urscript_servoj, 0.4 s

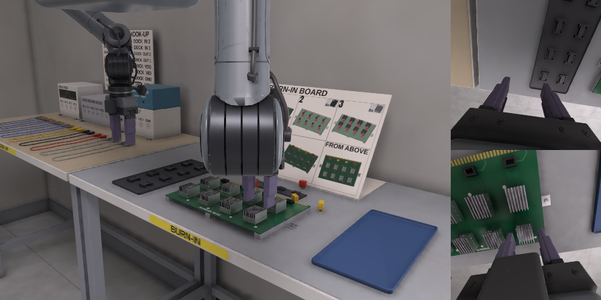R joints -19 17 -36 118 28 -92 12, 251 -131 68, 1 0 -100, -1 -100 0, 46. L joints 76 80 -122 126 -51 -27 -53, 239 371 123, 0 0 -100, 0 -100 0, 60. Torso joints 629. Base. Camera -408 -631 403, 71 65 -26, 68 -74 1
servoj([-0.3390, 0.2967, -0.6352, 2.0572, 0.4878, -1.6130, 0.2101]) # right
rq_move(131) # right
servoj([1.3230, 1.3965, -2.1380, 2.1958, -0.8836, -0.4715, -0.9303]) # left
rq_move(91) # left
set_torso([0.629])
set_base([0.000, 0.000, 0.0000])

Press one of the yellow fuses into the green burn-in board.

servoj([-0.2637, 0.2536, -0.5758, 2.0237, 0.5486, -1.6767, 0.3056]) # right
rq_move(169) # right
